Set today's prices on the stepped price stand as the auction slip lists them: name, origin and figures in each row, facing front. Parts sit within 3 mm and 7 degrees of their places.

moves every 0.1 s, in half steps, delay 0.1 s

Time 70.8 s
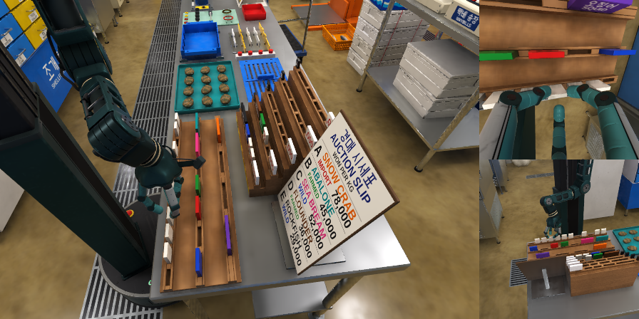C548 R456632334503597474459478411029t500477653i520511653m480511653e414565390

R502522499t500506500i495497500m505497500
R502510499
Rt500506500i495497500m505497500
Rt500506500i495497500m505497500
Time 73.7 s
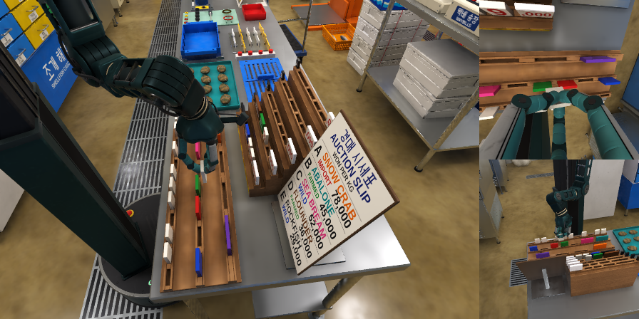C548 R483612354498598483460483410003t500493650i506503651m487508653e426563387

R595496567511498502500
R592494569508498501500
R589492568508500501500
R588500557508500501500
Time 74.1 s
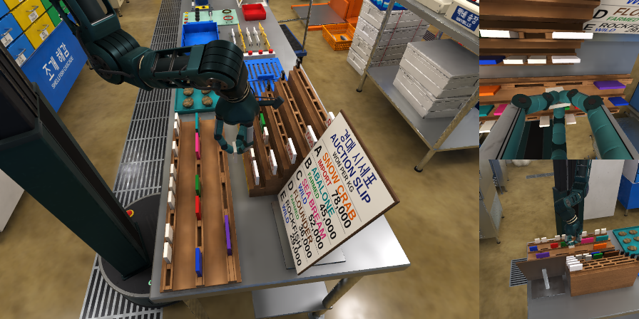C548 R502610368496599488461488409003t500493650i506503651m487508653e440559385

R587510541
R573516521
R553516508502500499500
R527510500
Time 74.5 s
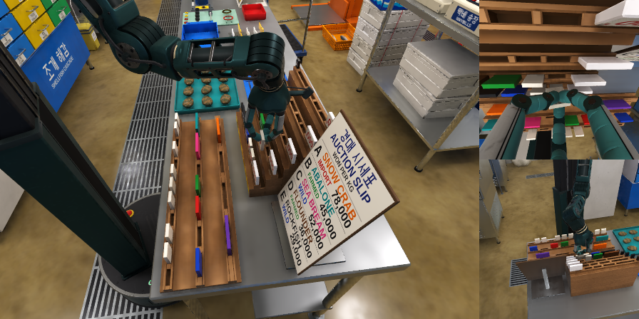C548 R518612376494599492461490408003t500493650i506503651m487508653e453553384

hold
hold
hold
R498510497502500499500
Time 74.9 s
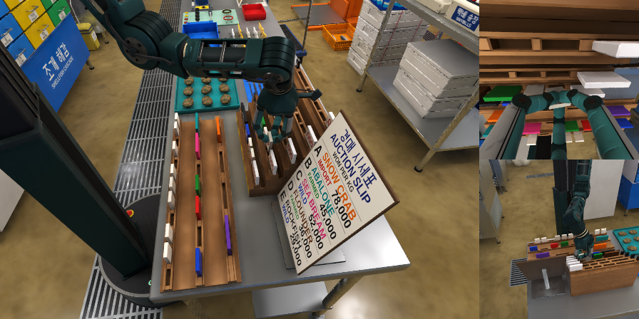C548 R520613376495600492461491408003t500493650i506503651m487508653e454552384

R500520493
R501518487502500499500
R502506486499500498500
R499504496490500497500
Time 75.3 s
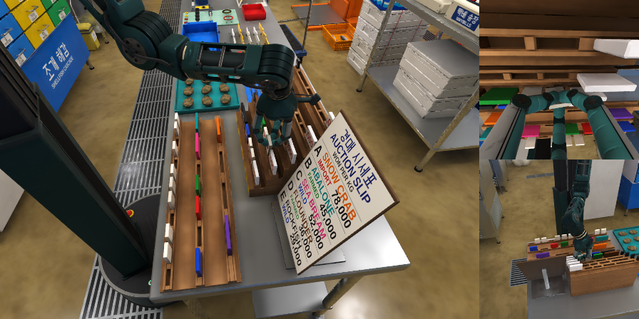C548 R520616374495600493461492408003t500493650i506503651m487508653e454552383

R498508507480500497500
R496514515473500497500
R498514514473500497500
R499510508483500497500
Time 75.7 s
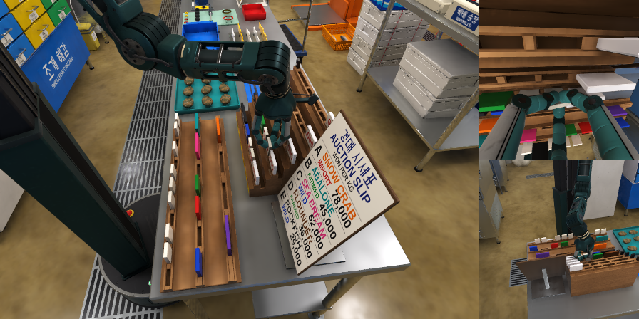C548 R520618375497598479461480410003t500493650i506503651m487508653e451555388

hold
hold
R500500500500500500500
hold
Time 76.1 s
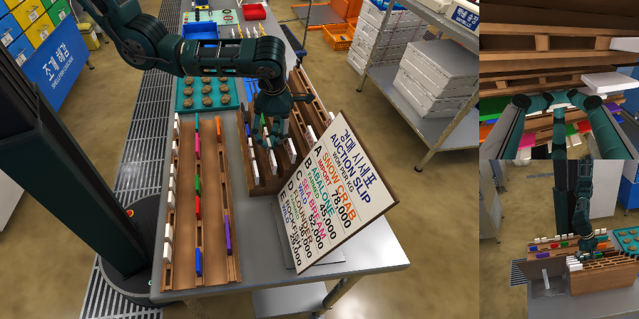C548 R520619376498597475461476411003t500493650i506503651m487508653e450555389

hold
Rt500507496i486492490m519489488
Rt500496500i500500497m507496495
Rt500489502i510505501m498501499
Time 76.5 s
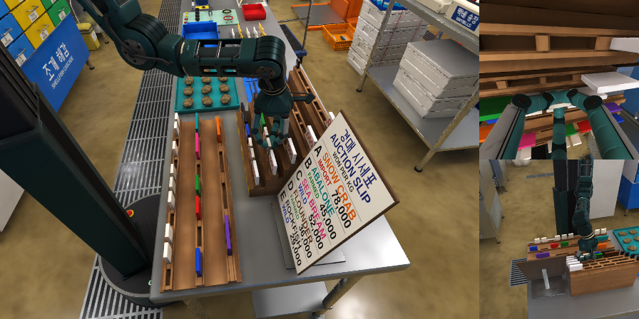C548 R520619376498597474461476411003t500493650i506503651m486508653e450555389

Rt500488503i511506502m497502500
Rt500489503i512507502m497502500
R500498500t500495501i507504501
R498482501t500496501i502501500m499500500
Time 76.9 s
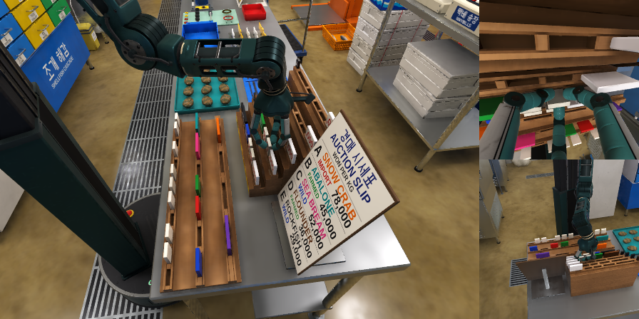C548 R520619376498597474461476411021t500482652i517510652m484509652e450555389

R497464502t500497501
R490452503t500502500i496498499m504498499
R479452505503500500500t500505498i494497497m506496497
R456476515506500501500t500504498i497498498m504498498
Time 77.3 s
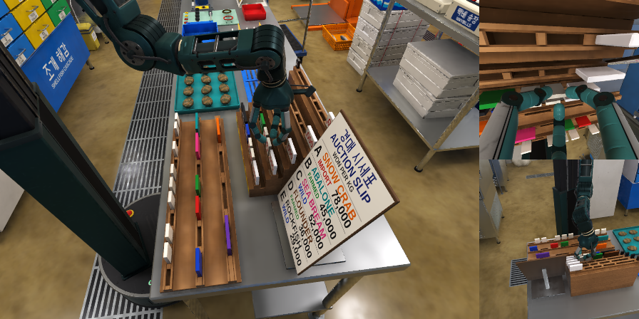C548 R519611376498597474461476411021t500480652i516509652m485509652e448556389

R435506523508500501500t500498500i502501500m498501500
R414528528510502500500t500494501i506503502m493504502
R405534529514502499500m493504502
R402532532516500498500t500497501
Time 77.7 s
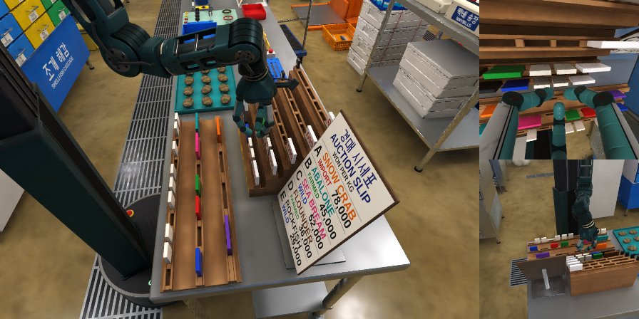C548 R504612381499598481460482410023t500479652i517510651m484509652e432563392

R404526531516500498500
R403526533514500499500
R403530536516500501500
R407534535514500499500
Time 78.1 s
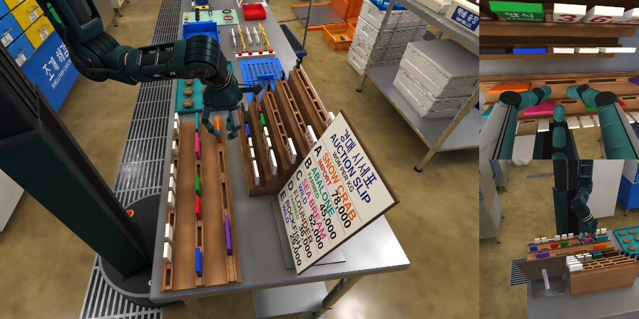C548 R484618389500600492460493409028t500477653i519511652m481511652e412565397

R416534534512500499500
R439536525507500500500
R463534514
R485522506501502502500
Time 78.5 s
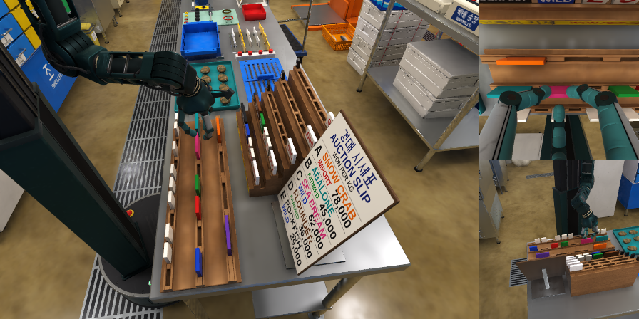C548 R469626395501600499460500408028t500477653i519511652m481511652e399565402

R496508501
hold
hold
R497514500500498500500
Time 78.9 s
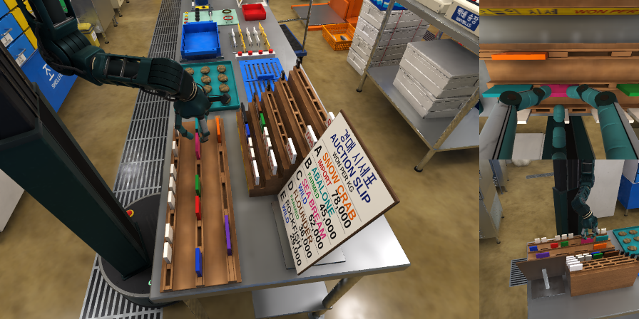C548 R467627395500600500459500409028t500477653i519511652m481511652e398565402

R496528498
R498534497
R499530496t500503500i498499500m502499500
R499520498t500505500i496498500m504498500
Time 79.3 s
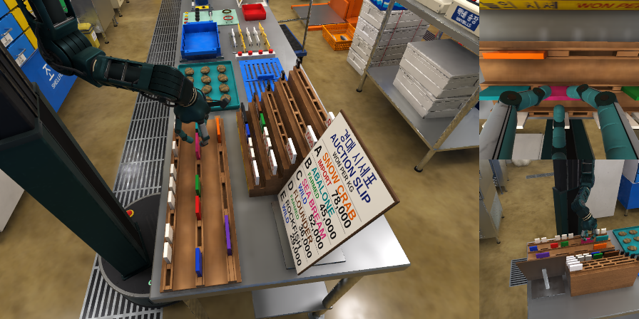C548 R467633395500600500460500408028t500477653i519511652m481511652e399565402

R498510501t500505500
Rt500505500i496498500m504498500
R500502500t500505500i496498500m504498500
Rt500505500i496498500m504498500
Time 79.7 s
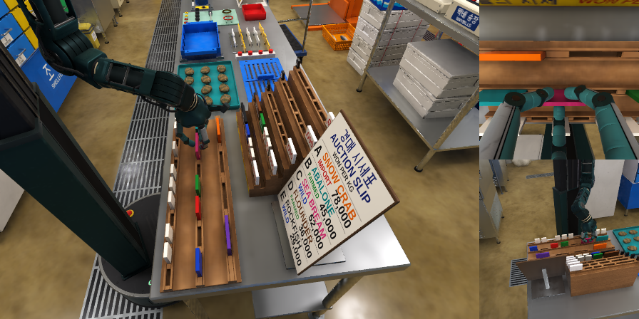C548 R467635395500600500460500408018t500483653i515509652m485509652e399565402

Rt500505500i496498500m504498500
Rt500505500i496498500m501500500
Rt500506499i496498500
Rt500506499i496497500
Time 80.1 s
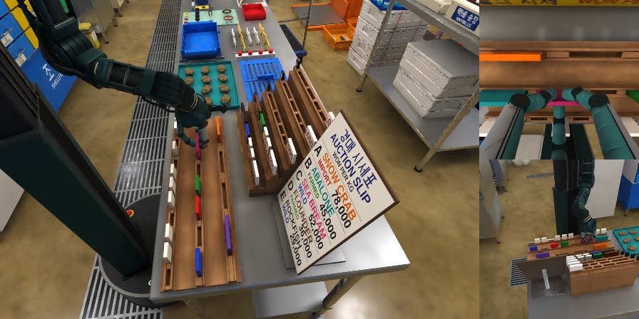C548 R467635395500600500460500408011t500488653i511507653m486508653e399565402

Rt500506499i495497500
Rt500501500i495497500
R500498500t500501499i497498499
R500488500t500508496i491495494m512493494
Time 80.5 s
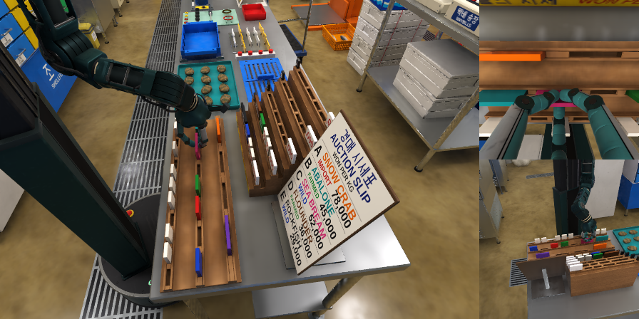C548 R467635395500600500460500408007t500491653i508504654m485509653e399565402

R499478498t500516491i483490487m520488488
R499482498t500520487i477487481m526485482
Rt500519488i478487482
hold
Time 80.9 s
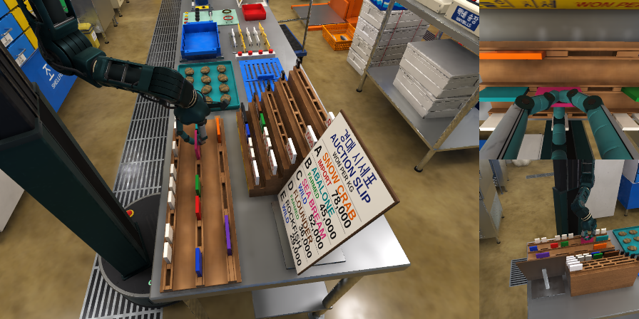C548 R467632395500600500460500408003t500494652i506503651m486508652e399565402

hold
R501478502
R504454502
R516430505503500500500
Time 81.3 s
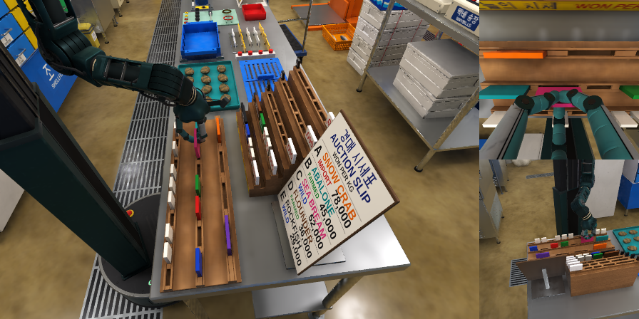C548 R467627395500600500460500408003t500494652i506503651m486508652e398565402

R534418512504500502500
R562424527504500505500
R582440542504500505500
R596456547505500504500i479488483
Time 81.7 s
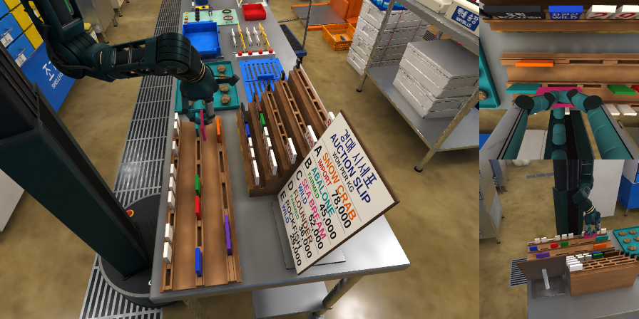C548 R478612400498600502460501408003t500494652i506503651m486508652e409565398

R600464549507500502500
R601468550508500504500
R599468551505500504500
R599468551505500504500
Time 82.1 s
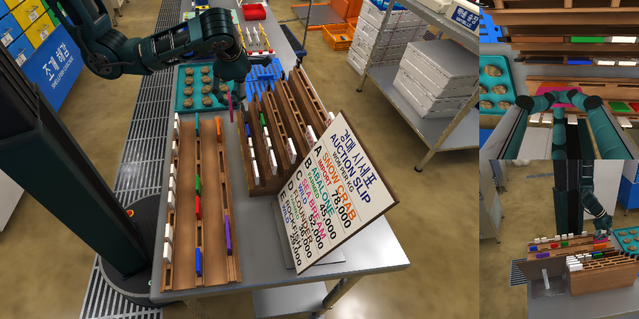C548 R499605411495600506460503408003t500494652i506503651m486508652e431563396

R600470549507500502500
R597482538
R590498528503500500500
R570508518
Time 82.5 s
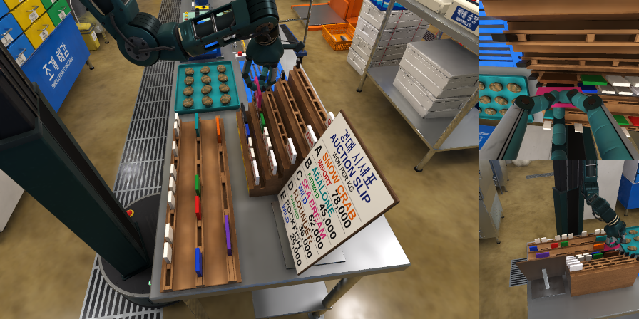C548 R519602419492599509460505409003t500494652i506503651m486508652e451555398

R550510511
R525508504
hold
hold
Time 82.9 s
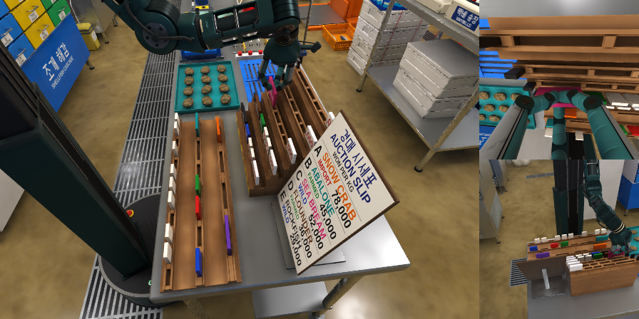C548 R526603421492599509460505408002t500494652i506503651m486508652e457551398

hold
R500504500502502496500
R501508502
R500516503
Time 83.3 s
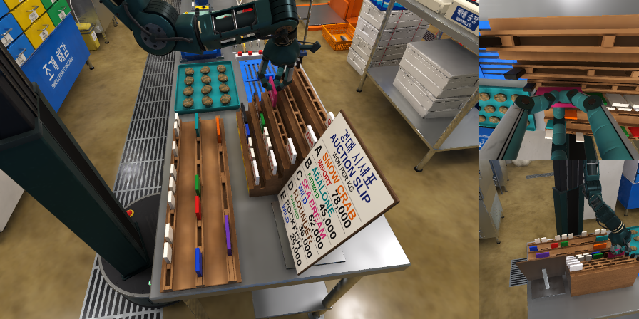C548 R526604421494599510459507409002t500494652i506503651m486508652e456552398

R501520502
R499516496
R500508493
R499506496496500498500
